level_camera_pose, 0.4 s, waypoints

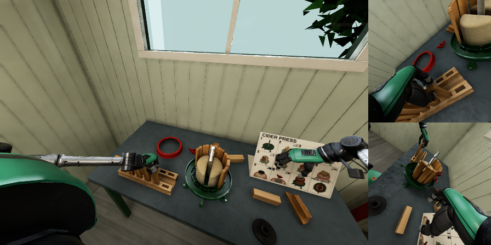R 466 500 324, 0 100 0, -86 0 51, 65, tips 15 6 124, 21 87 126, 4 87 126, -13 87 122, -27 89 109. L -166 604 400, 0 100 0, -35 0 -94, 12, tips 15 -30 125, 24 -56 126, 6 -58 125, -10 -40 66, -21 -40 59. Base. Camera 772, 0 58 81, 100 0 0
R616625331500600500414500551065t500500500i500500500m500500500r500500500l500500500 L458651350500600500465500406012t500500500i500500500m500500500r500500500l500500500 B500500500

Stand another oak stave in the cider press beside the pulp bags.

Rr500501500 L458649350500600500465500406000t502476492i498510495m499511496r500500495l501500497
